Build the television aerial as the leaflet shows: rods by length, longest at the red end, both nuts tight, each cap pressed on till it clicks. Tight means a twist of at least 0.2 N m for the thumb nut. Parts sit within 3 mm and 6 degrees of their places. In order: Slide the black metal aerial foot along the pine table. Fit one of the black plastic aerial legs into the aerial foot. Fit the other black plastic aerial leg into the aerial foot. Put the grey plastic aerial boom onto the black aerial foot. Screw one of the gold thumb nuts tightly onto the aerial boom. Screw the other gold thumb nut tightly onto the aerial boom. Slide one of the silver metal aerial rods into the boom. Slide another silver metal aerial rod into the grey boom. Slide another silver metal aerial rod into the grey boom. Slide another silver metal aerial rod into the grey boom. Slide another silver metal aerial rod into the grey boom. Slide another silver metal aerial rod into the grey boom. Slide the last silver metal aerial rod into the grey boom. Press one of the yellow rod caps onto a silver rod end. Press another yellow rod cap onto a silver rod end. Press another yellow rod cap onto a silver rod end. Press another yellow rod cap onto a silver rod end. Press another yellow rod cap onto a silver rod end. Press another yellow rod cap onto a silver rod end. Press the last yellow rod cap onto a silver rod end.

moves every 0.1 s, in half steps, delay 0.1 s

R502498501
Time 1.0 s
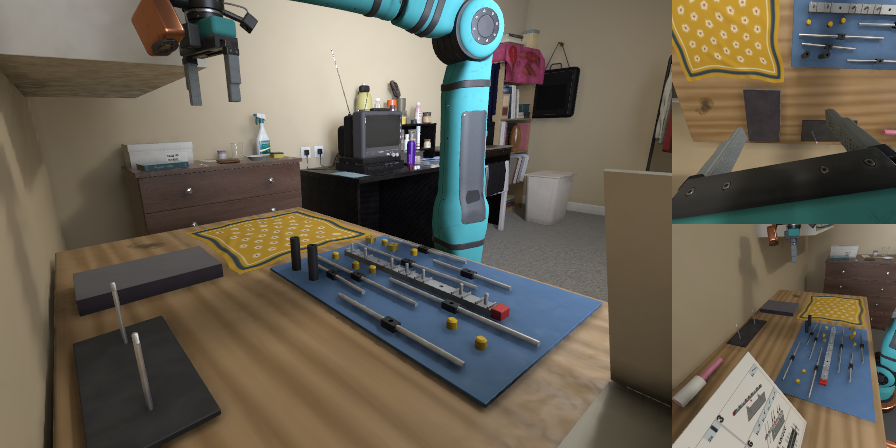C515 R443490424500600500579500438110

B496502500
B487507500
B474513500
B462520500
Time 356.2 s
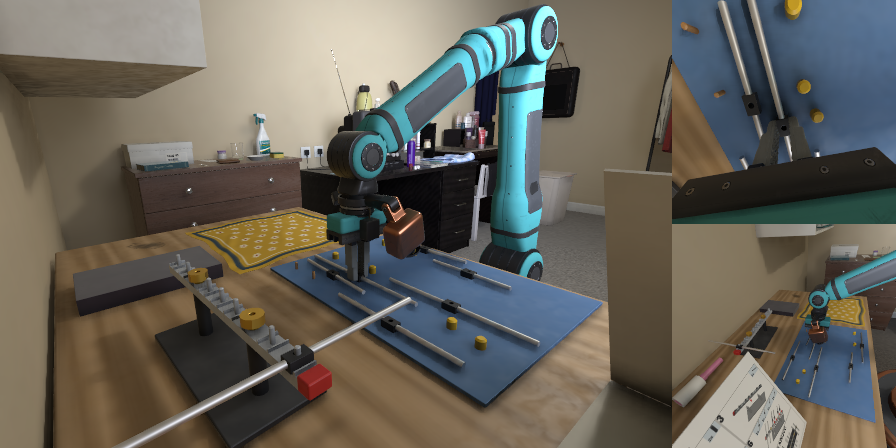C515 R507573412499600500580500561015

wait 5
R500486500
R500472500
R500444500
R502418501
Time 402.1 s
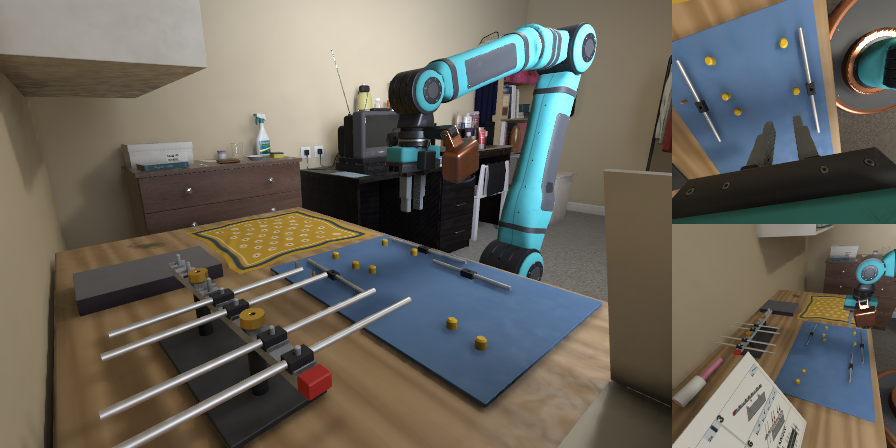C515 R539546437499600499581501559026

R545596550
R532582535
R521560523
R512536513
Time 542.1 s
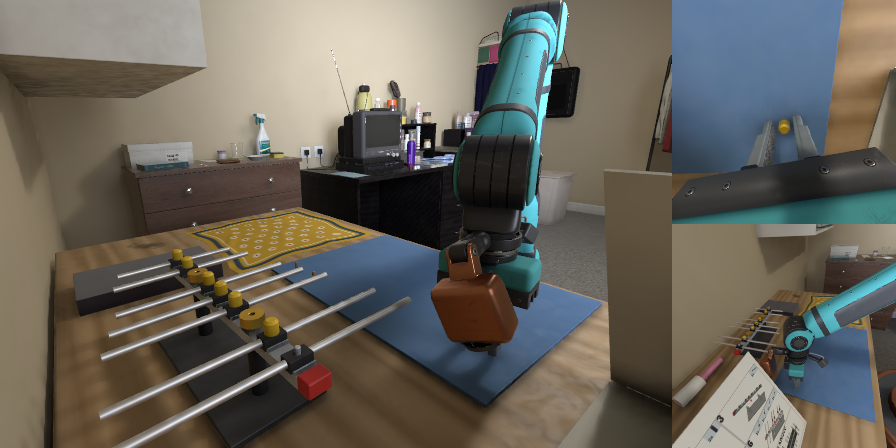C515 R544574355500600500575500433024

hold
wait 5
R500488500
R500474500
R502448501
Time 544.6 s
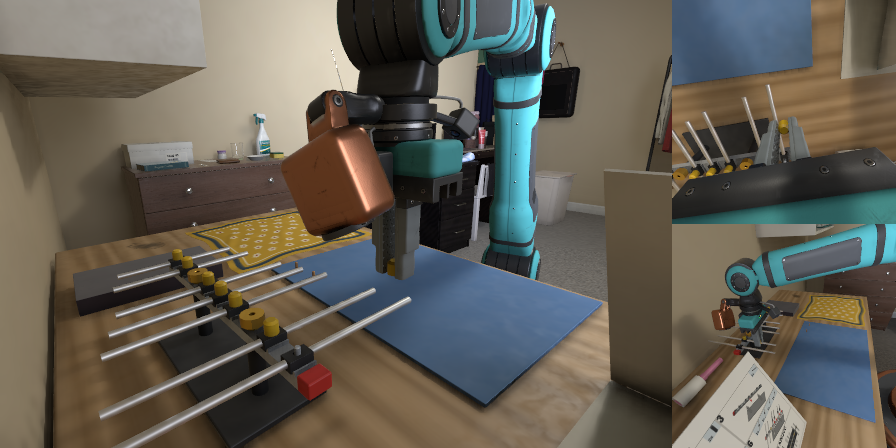C515 R510537334501600501568500427014

R384506432498506501500
R399518440
R418534452
R446540469
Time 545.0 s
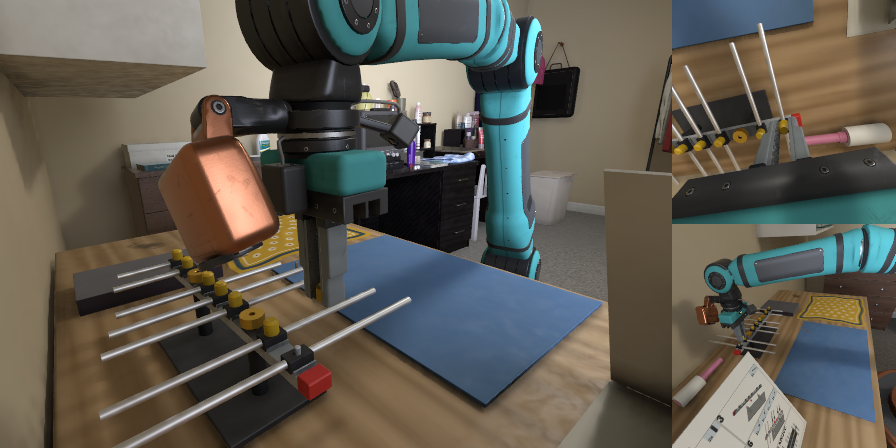C515 R493539324501600500566500425014

R471538485
R490524494
hold
R500504500
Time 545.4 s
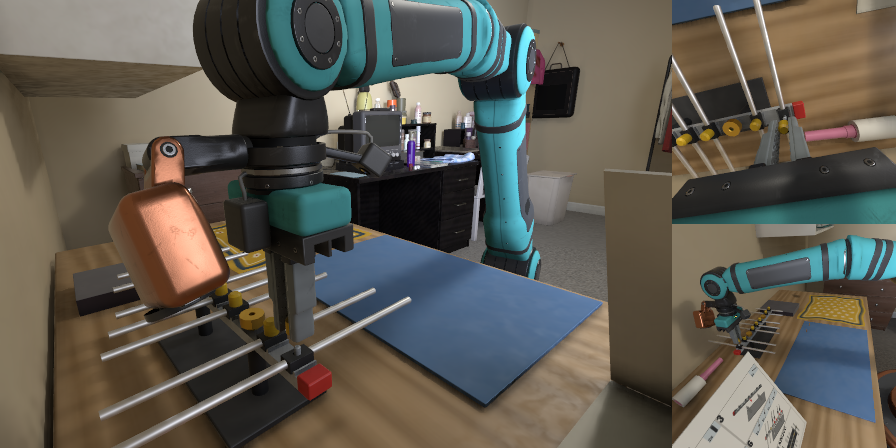C515 R488545321500600500566500425014

hold
hold
hold
R504504501
R505508503
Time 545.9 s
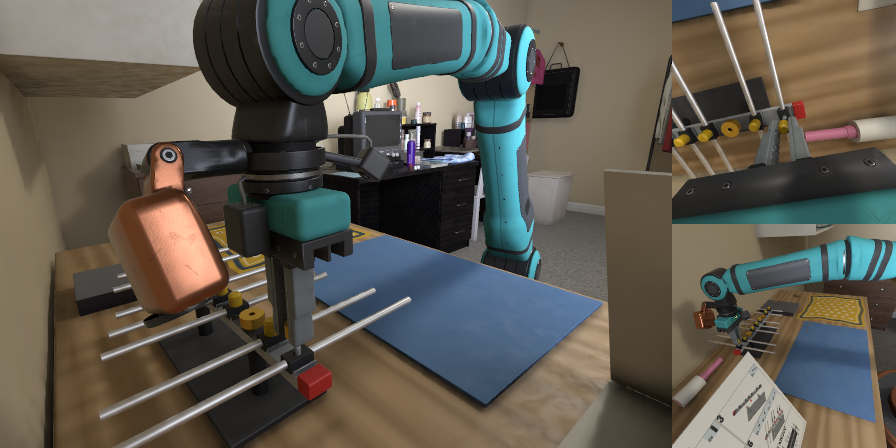C515 R487545321500600500566500425014

R505508503
hold
R502500501
hold
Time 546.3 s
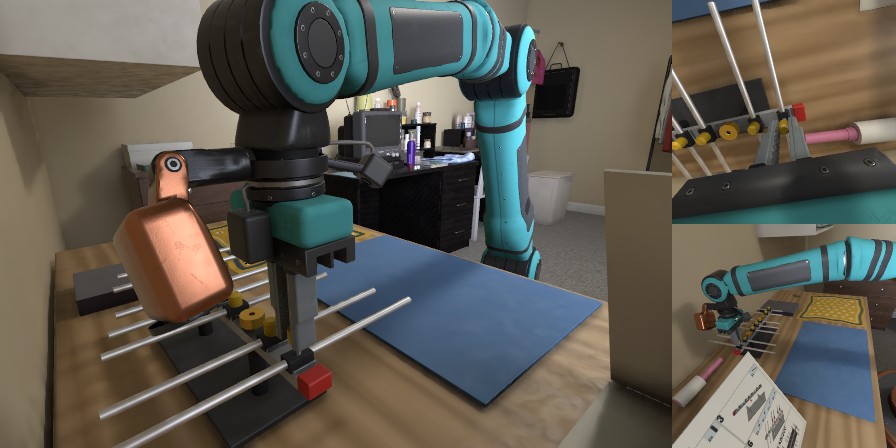C515 R488547321500600500566500425014

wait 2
R502500499
hold
R502502499
hold
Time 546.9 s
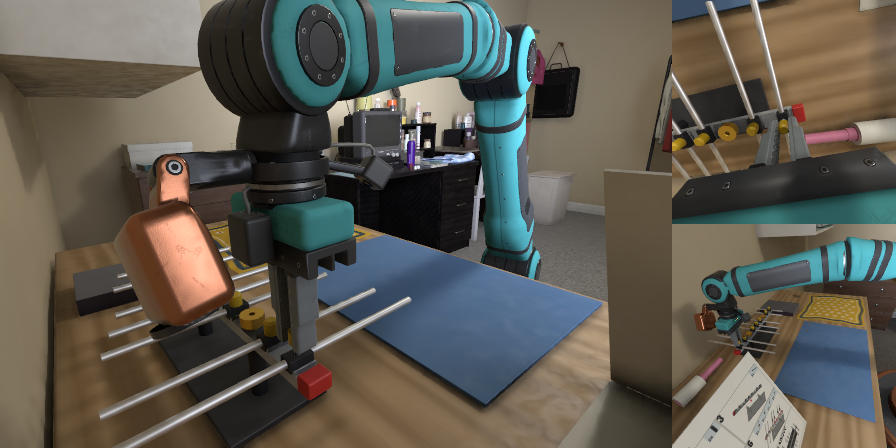C515 R488547321500600500566500425014

R501502502
R501502502
R501502502
R501504502
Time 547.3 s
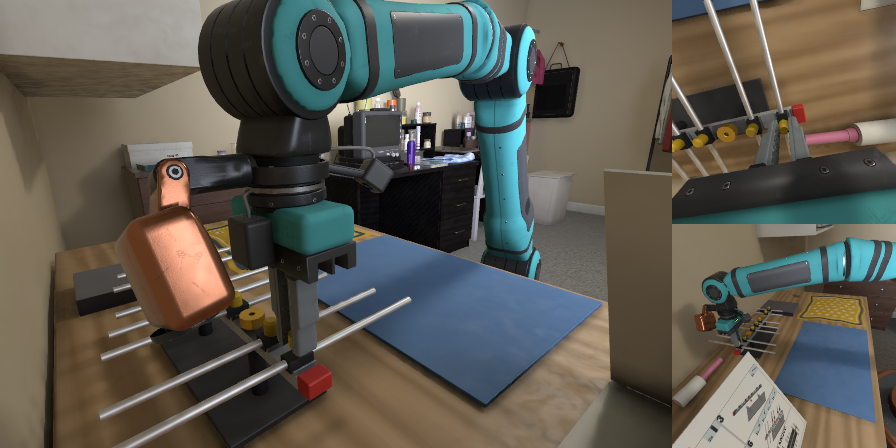C515 R488548321500600500566500425014

R501504502
R501504502
R501504502
R501504502
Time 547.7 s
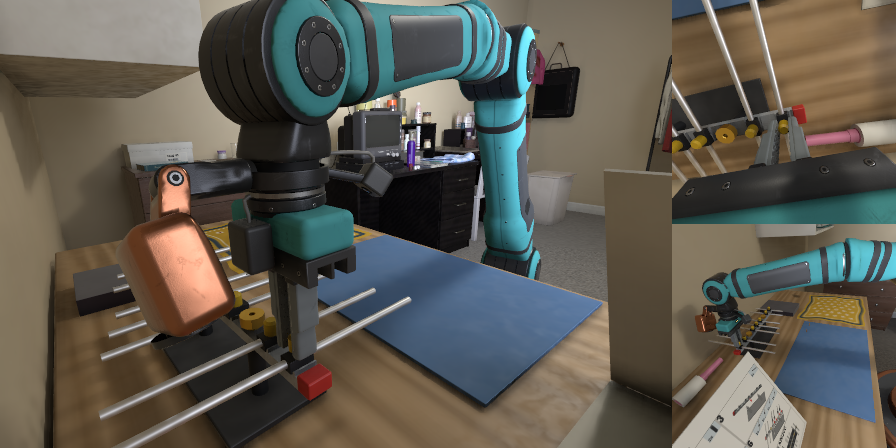C515 R488549321500600500566500425014

R501504502
R502504501
R502504501
R502504501
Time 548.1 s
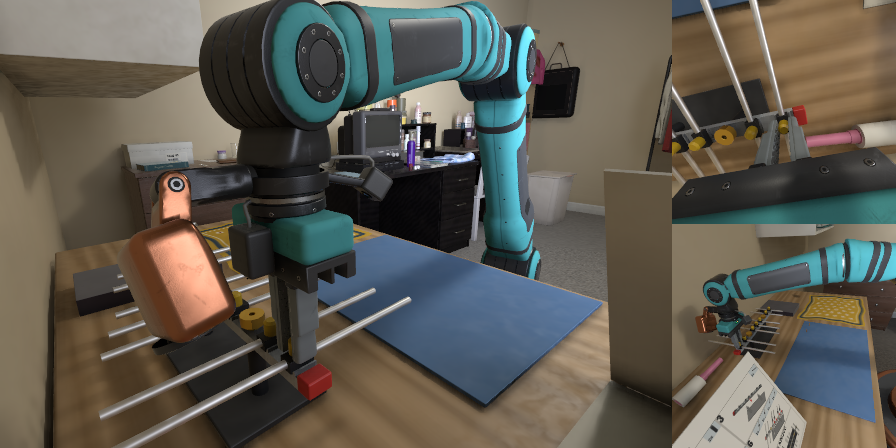C515 R488549321500600500566500425014

hold
R502506501
R502508501
R502510501
R501498502500500500500
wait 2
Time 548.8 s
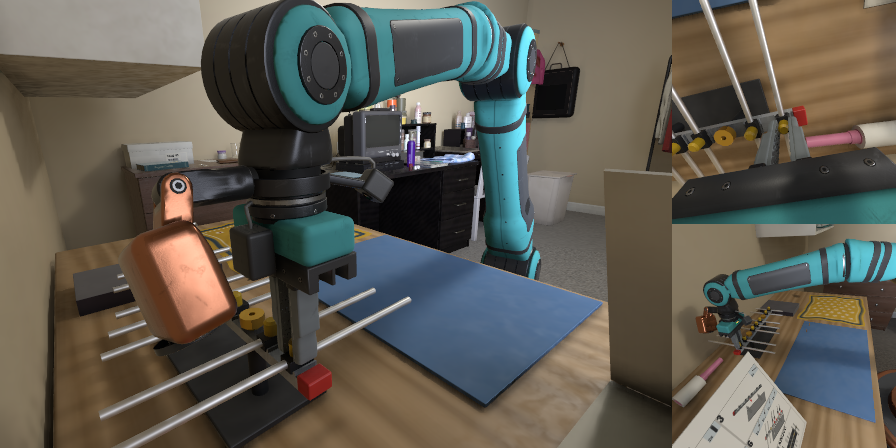C515 R488550321500600500566500425014

hold
hold
hold
R502494499
R502494501
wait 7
R502494501500500500514
R502494501500500500512
hold
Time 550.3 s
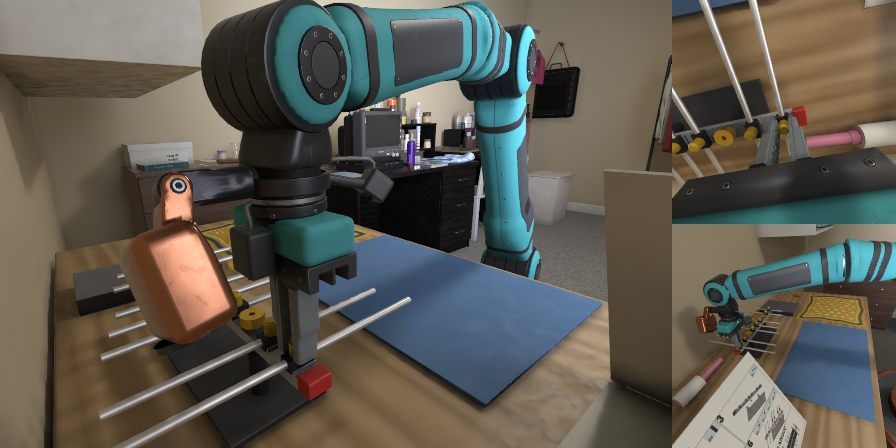C515 R488550321500600500566500425017

hold
hold
hold
hold
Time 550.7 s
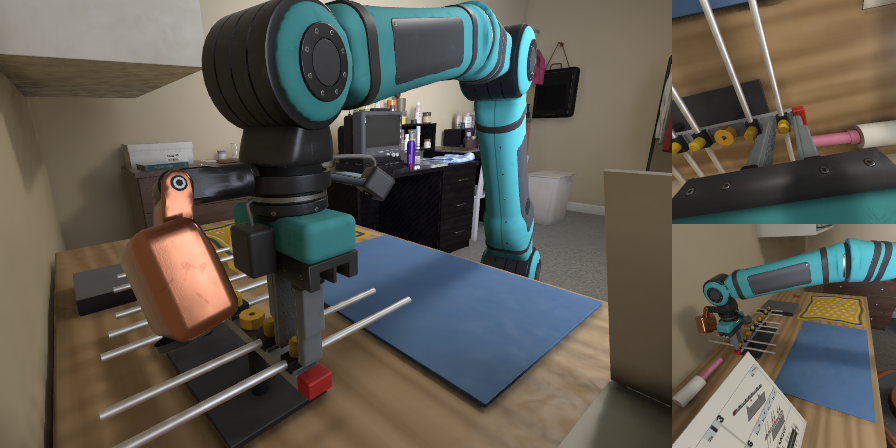C515 R488549321500600500566500425026

R501488502
R502476501
R502450501
R501424502
R494400510
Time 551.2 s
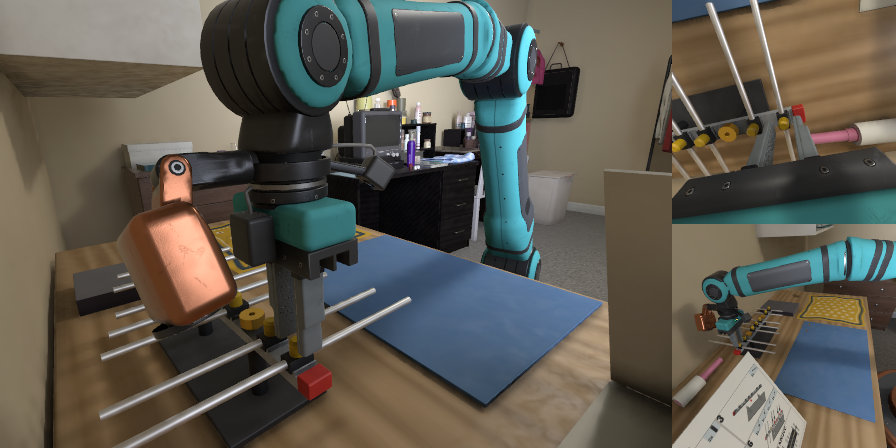C515 R488546321500600500566500425026

R485386523500500500506
R473390545
R460404567500500500509
R447422589
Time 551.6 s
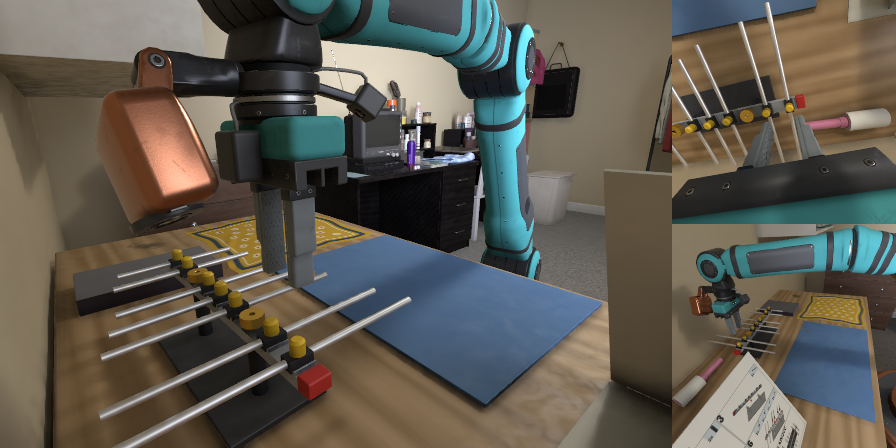C515 R486530325500600500566500425041

R440436601500500500510
R438444608
R436448608500500500507
R439454604
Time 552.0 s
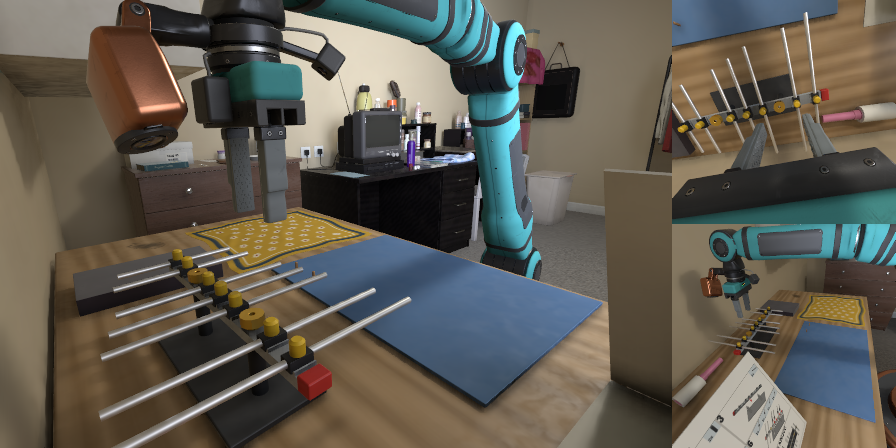C515 R477521339500600500566499425058

R445458594
R458466574
R469476554
R484484531
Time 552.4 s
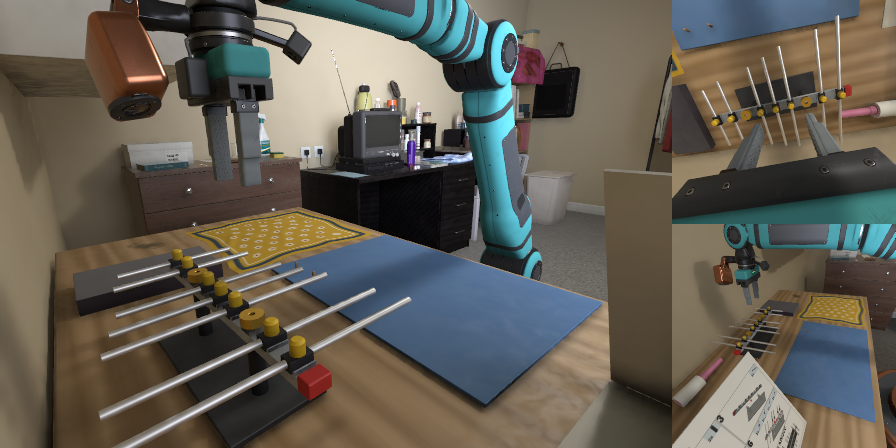C515 R469515352501600499566499425058

R492490517502500501505
hold
hold
R502496501500500500500
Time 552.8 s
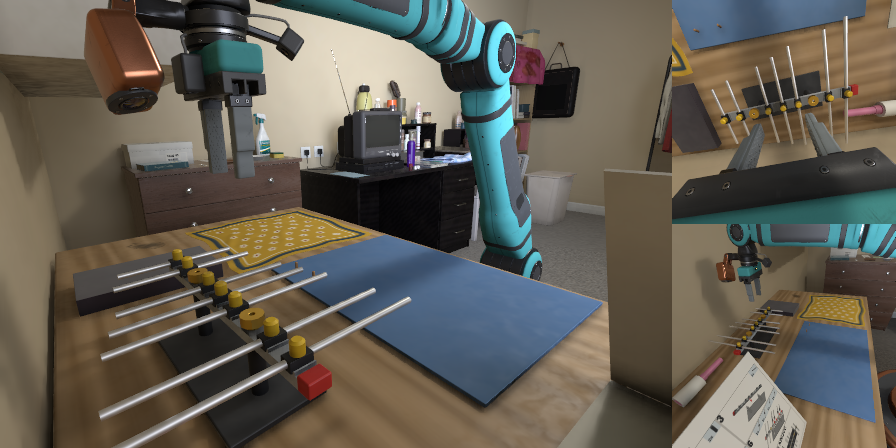C515 R467514355500600500566500425058

R502496501500500500505
R502496501500500500497
hold
hold
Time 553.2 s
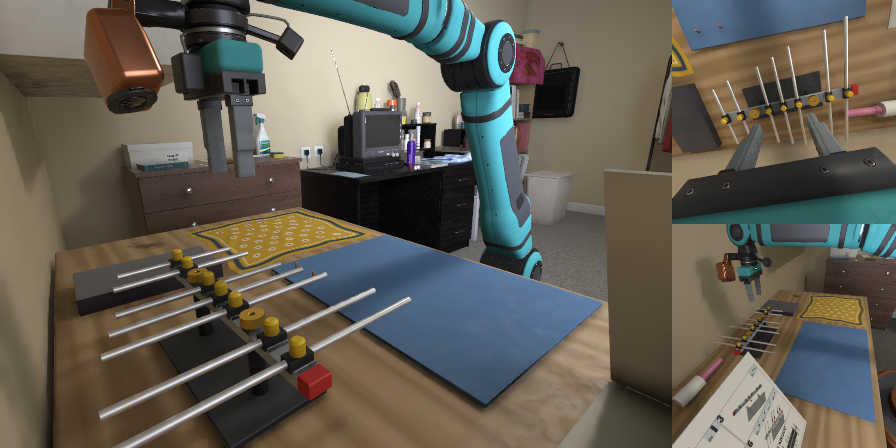C515 R467513355500600500566500425060

hold
hold
hold
hold
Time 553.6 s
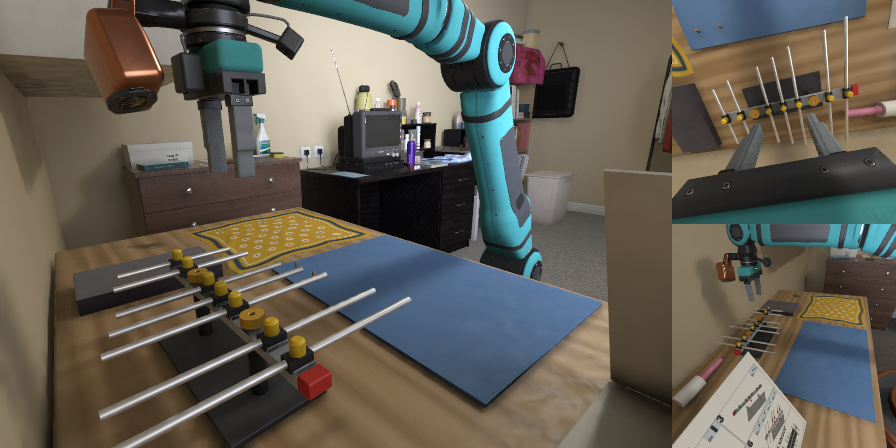C515 R467513355500600500566500425060

hold
hold
hold
hold
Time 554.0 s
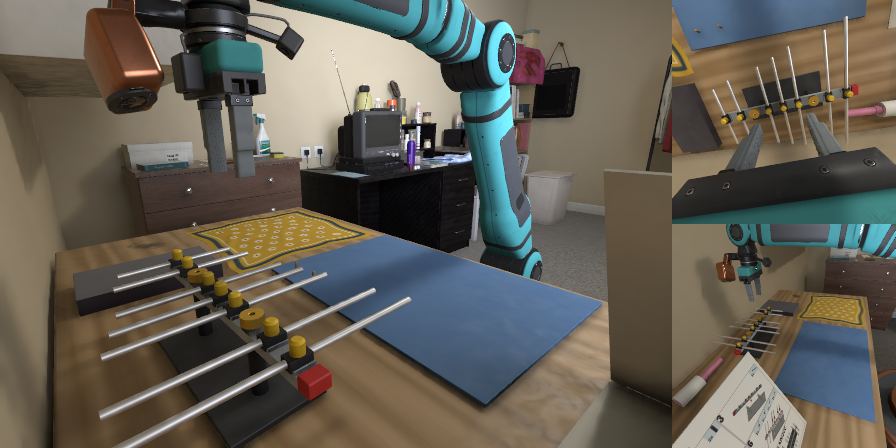C515 R467513355500600500566500425060

done
